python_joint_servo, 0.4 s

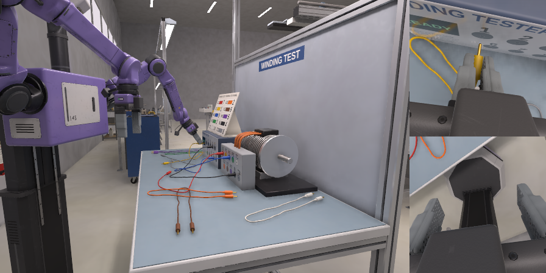R joints 151 25 50 126 -25 -71 88, 350 -77 259, 0 0 -100, 0 -100 0, 94. L joints 130 16 -43 103 -82 36 61, 473 599 116, 53 22 -82, 39 -92 0, 11. Torso joints 769. Base. Camera 708 -796 351, -14 98 -14, 99 14 -1
right.servo_j([2.641, 0.441, 0.864, 2.204, -0.430, -1.242, 1.528])
right.gripper.move(0.094)
left.servo_j([2.266, 0.281, -0.758, 1.804, -1.427, 0.620, 1.065])
left.gripper.move(0.011)
torso.move(0.769)
base.move(0.000, 0.000, 0.000)

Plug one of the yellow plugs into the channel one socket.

right.servo_j([2.638, 0.439, 0.864, 2.201, -0.429, -1.243, 1.527])
left.servo_j([2.234, 0.294, -0.742, 1.732, -1.457, 0.608, 1.119])
left.gripper.move(0.000)
